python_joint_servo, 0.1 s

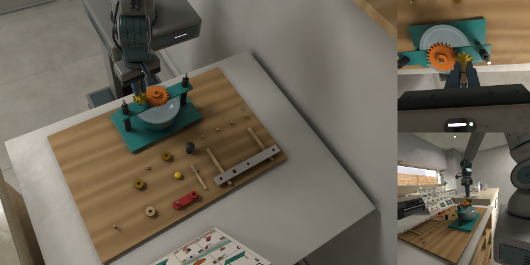R joints 16 12 -6 128 2 40 -26, 404 -135 206, 0 0 -100, 5 -100 0, 11. Torso joints 579. Base. Camera 927 -333 954, -38 33 -87, 50 86 11
arm.servo_j([0.271, 0.207, -0.113, 2.240, 0.034, 0.695, -0.462])
arm.gripper.move(0.011)
torso.move(0.579)
base.move(0.000, 0.000, 0.000)

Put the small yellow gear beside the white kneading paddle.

arm.servo_j([0.271, 0.219, -0.112, 2.242, 0.036, 0.682, -0.464])
arm.gripper.move(0.000)
